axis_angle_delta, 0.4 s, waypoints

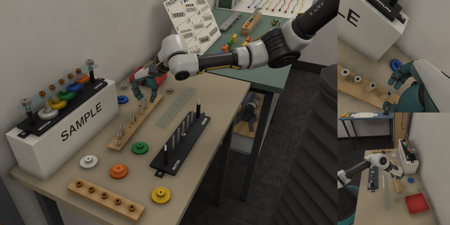R 442 -525 58, 0 0 -100, 71 -70 0, 32, tips 15 23 124, 24 70 125, 6 70 125, -10 40 66, -21 39 60. Base. Camera 605 302 608, -23 -77 -59, -96 28 0

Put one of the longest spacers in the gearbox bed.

position: 0.3 -0.1 -1.8; rotation: -0.13 -0.97 0.18 0.1; gripper: 3.2; thumb: 0.0 0.0 0.0; index: -0.1 0.0 0.0; middle: 0.0 0.1 0.0; ring: 0.0 0.0 -0.1; little: 0.0 0.0 0.0
base: 0.0 0.0 0.0
